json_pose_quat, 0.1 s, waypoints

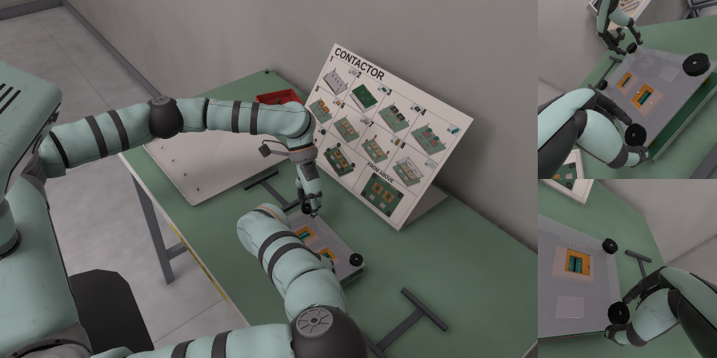R 512 -156 918, 0 0 -100, 79 -61 0, 22, tips 13 15 105, 13 63 105, 6 37 59. L 616 19 918, -1 -2 -100, 7 100 -2, 22, tips 12 -15 104, 12 -63 105, 5 -36 58. Base. Camera 211 -488 1647, 36 61 -70, 86 -51 0
{"right": {"position": [0.512, -0.156, 0.918], "rotation": [0.000, 0.897, 0.443, 0.002], "gripper": 0.022, "thumb": [0.013, 0.015, 0.105], "index": [0.013, 0.063, 0.105], "middle": [0.006, 0.037, 0.059]}, "left": {"position": [0.616, 0.019, 0.918], "rotation": [0.005, -0.037, -0.999, 0.009], "gripper": 0.022, "thumb": [0.012, -0.015, 0.104], "index": [0.012, -0.063, 0.105], "middle": [0.005, -0.036, 0.058]}, "base": [0.000, 0.000, 0.000]}

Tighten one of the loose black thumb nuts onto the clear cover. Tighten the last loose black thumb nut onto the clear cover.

{"right": {"position": [0.512, -0.154, 0.918], "rotation": [0.000, 0.727, 0.686, -0.002], "index": [0.013, 0.062, 0.105], "middle": [0.006, 0.037, 0.062]}, "left": {"position": [0.616, 0.022, 0.918], "rotation": [-0.002, 0.263, -0.965, 0.001], "thumb": [0.012, -0.014, 0.104], "middle": [0.005, -0.037, 0.062]}, "base": [0.000, -0.001, 0.000]}
